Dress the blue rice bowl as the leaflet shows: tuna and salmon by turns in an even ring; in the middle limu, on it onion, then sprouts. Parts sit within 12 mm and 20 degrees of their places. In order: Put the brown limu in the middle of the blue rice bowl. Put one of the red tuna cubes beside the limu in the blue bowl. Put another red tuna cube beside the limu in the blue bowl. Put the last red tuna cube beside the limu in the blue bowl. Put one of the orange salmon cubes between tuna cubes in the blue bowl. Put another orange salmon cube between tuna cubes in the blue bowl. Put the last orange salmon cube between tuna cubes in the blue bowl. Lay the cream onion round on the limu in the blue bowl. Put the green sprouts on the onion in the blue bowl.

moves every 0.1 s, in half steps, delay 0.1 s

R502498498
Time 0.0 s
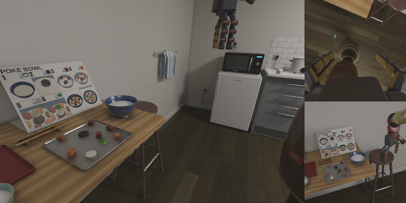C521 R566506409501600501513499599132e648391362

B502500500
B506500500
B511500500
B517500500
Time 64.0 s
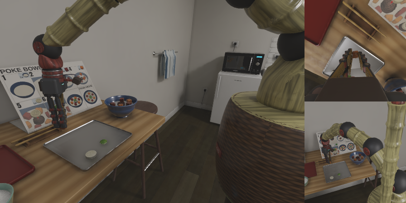C521 R413575387499600500484500599021e506456373

R554446588500460498500
R555458595500460500500
R558470597500460500500
R558472597502460500500
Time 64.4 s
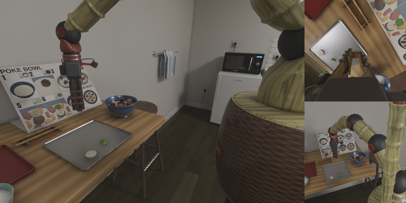C521 R424565406499600499456500590021e514444381

R560480598502460498500
R560484598502462498500
R558492597502462498500
R558496597502460500500
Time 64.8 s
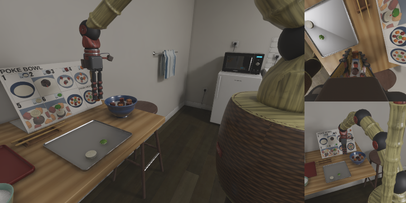C521 R437561427499600500432500573021e521438392

R555502591500460500500
R549506582500462500500
R536510559502462500500
R524514535502466500500
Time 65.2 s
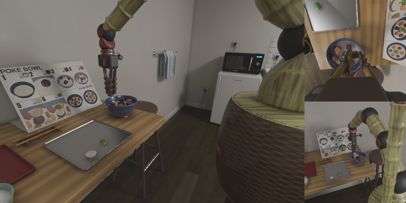C521 R447563446499600499414500550021e527438402

R512508512502480500500
hold
hold
hold
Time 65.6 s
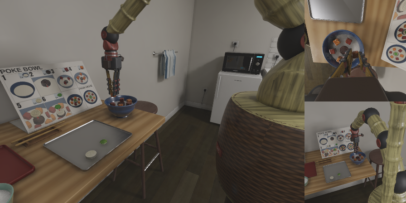C521 R449564449499600500408500539021e528439404

hold
hold
R502496498
R503496496
R501496494
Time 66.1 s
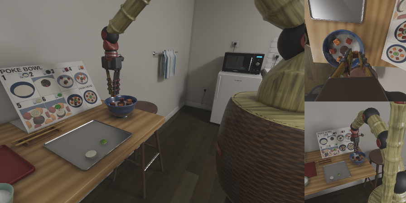C521 R449565449499600500408500539021e528439404

hold
hold
hold
R504508499
R505520497
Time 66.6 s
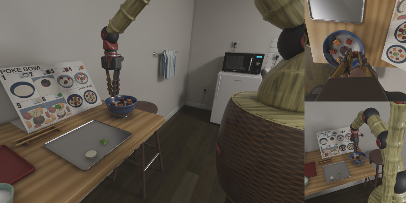C521 R449565449499600500408500539021e527439404

R503532496502498498500
R500534498
R500530498
R502520498500500502514
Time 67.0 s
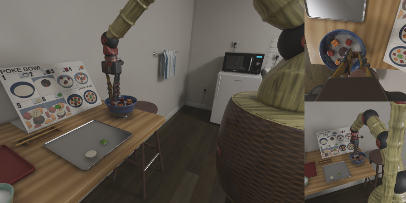C521 R449571449500600500408500538021e525442405

R502506498500500502506
hold
R503496496
hold
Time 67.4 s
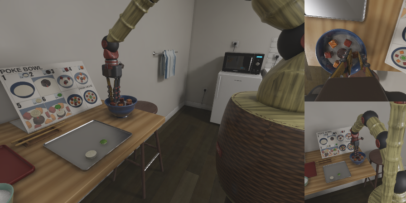C521 R449574449500600500408500538021e525444406

Re485508504
hold
hold
hold
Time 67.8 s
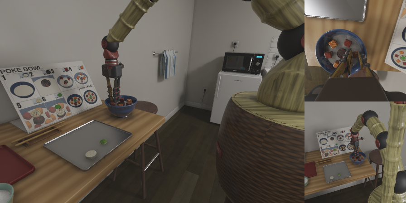C521 R449574449500600500408500538022e525444406

hold
hold
hold
R502482498
R503468496
